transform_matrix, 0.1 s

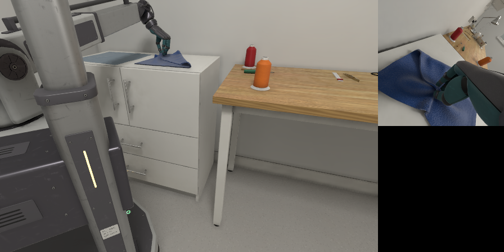R 558 -591 835, 4 7 -100, -58 -81 -8, 5, tips 15 36 124, 21 59 122, 4 54 124, -13 56 119, -27 57 107. Camera -556 -218 1013, 79 -37 -49, -43 -90 -1
matrix: 0.812 -0.582 0.039 0.558 -0.583 -0.809 0.072 -0.591 -0.010 -0.081 -0.997 0.835; gripper: 0.005; thumb: 0.015 0.036 0.124; index: 0.021 0.059 0.122; middle: 0.004 0.054 0.124; ring: -0.013 0.056 0.119; little: -0.027 0.057 0.107

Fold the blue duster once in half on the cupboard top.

matrix: 0.812 -0.584 0.005 0.556 -0.584 -0.811 0.022 -0.595 -0.009 -0.021 -1.000 0.849; gripper: 0.000; thumb: 0.015 0.039 0.122; index: 0.021 0.056 0.122; middle: 0.004 0.048 0.123; ring: -0.013 0.052 0.119; little: -0.027 0.053 0.106
